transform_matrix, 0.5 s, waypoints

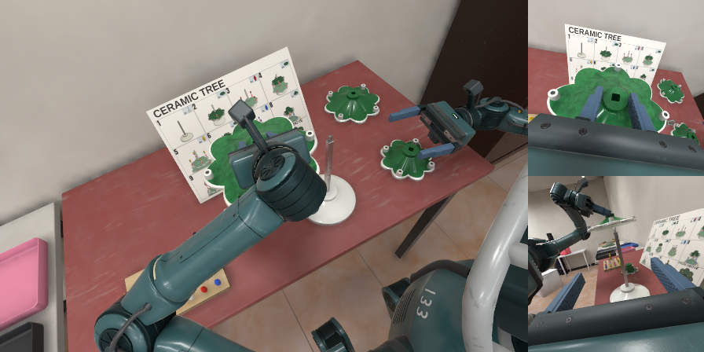R 408 -187 997, 17 98 10, 98 -17 0, 110. L 455 149 1138, 84 -9 -53, -10 -99 0, 42. Base. Camera 128 231 1518, 56 -13 -82, -43 -89 -15
right matrix: -0.021 0.985 0.172 0.408 -0.101 -0.173 0.980 -0.187 0.995 0.003 0.103 0.997; gripper: 0.110
left matrix: 0.530 -0.104 0.842 0.455 -0.054 -0.995 -0.088 0.149 0.847 0.001 -0.532 1.138; gripper: 0.042
base: 0.000 0.000 0.000

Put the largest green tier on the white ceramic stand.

right matrix: -0.021 0.985 0.172 0.407 -0.101 -0.173 0.980 -0.188 0.995 0.003 0.103 0.997
left matrix: 0.516 -0.051 0.855 0.441 -0.026 -0.999 -0.044 -0.002 0.856 0.000 -0.516 1.138; gripper: 0.032
